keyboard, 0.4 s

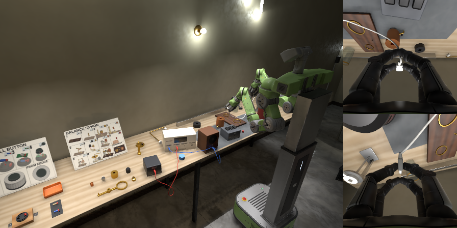R 847 815 2061, -7 97 25, -96 0 -27, 3, tips 18 -8 146, 18 11 146, -18 5 145, -18 -5 145. L 517 832 1726, -27 85 46, -86 0 -51, 0, tips 19 3 147, 18 -5 147, -18 -14 146, -18 13 146. Base. Camera 1085, 0 45 89, 100 1 0

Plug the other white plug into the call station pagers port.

R> a1 r1 s1 x3 L> a1 s1 B -54 50 0.0
